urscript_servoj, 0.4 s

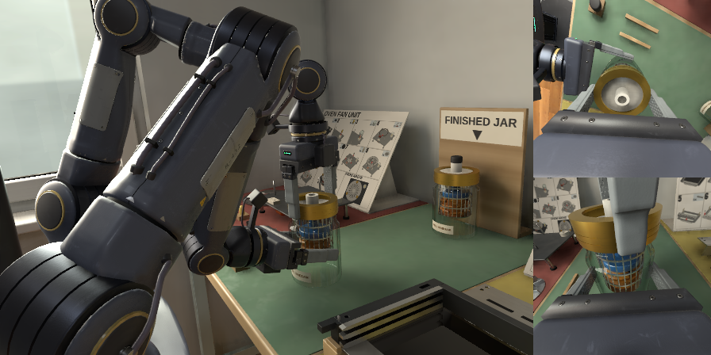R joints -34 59 13 128 -137 85 -25, 450 36 65, 96 8 -27, 9 -100 0, 95. L joints -47 35 -25 89 -5 67 134, 454 35 148, 0 0 -100, 96 29 0, 91. Torso joints 455. Camera 104 -551 368, 40 89 -23, 90 -42 -9
servoj([-0.5996, 1.0230, 0.2251, 2.2334, -2.3849, 1.4881, -0.4369]) # right
rq_move(34) # right
servoj([-0.8123, 0.6131, -0.4375, 1.5480, -0.0791, 1.1751, 2.3341]) # left
rq_move(45) # left
set_torso([0.455])

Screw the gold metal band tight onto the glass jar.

servoj([-0.5994, 1.0227, 0.2253, 2.2338, -2.3857, 1.4870, -0.4375]) # right
rq_move(56) # right
servoj([-0.8007, 0.6169, -0.4242, 1.5556, -0.0854, 1.1616, 2.2868]) # left
rq_move(70) # left
